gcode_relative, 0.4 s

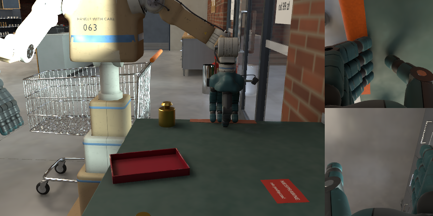R 662 -241 77, 0 0 -100, 0 100 0, 156, tips 0 -96 181, 43 93 184, 14 93 184, -14 93 184, -43 93 184. L 409 551 28, 4 0 -100, 100 1 4, 25, tips 0 27 180, 43 -24 183, 14 -24 183, -14 -24 183, -43 -24 183. Camera 1566 424 401, -96 -9 -28, -9 100 -1

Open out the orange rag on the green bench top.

T1 G91 G1 X0.0 Y-0.1 Z0.0
T2 G91 G1 X-0.7 Y-0.7 Z-0.2 A-0.1 B0.1 C0.0 S26.4
T2 M100 (index) 0.0 1.0 0.0
